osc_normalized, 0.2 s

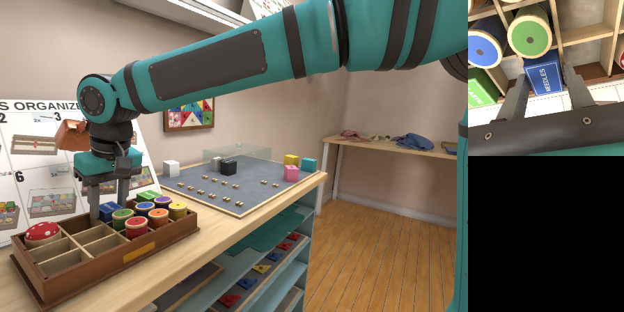R 740 -29 909, 19 -8 -98, 37 93 0, 45. Camera 365 355 1136, 27 -94 -22, -96 -28 4

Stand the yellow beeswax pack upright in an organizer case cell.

[-0.007, -0.016, 0.098, 0.000, 0.000, 0.000, 0.19]
